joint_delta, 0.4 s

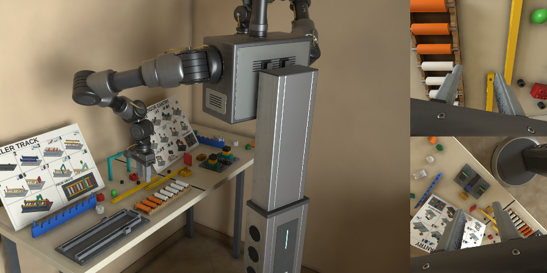R joints 137 33 -104 134 -70 36 115, 370 -199 511, 0 0 -100, -98 22 0, 41. L joints 74 48 -121 119 -56 -29 72, 339 320 90, 0 0 -100, 99 12 0, 46. Torso joints 902. Base. Camera -1046 968 855, 77 -53 -36, -56 -83 2

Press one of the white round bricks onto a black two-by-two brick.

R500500499500500500499500 L486654482432594555222500 B500500500
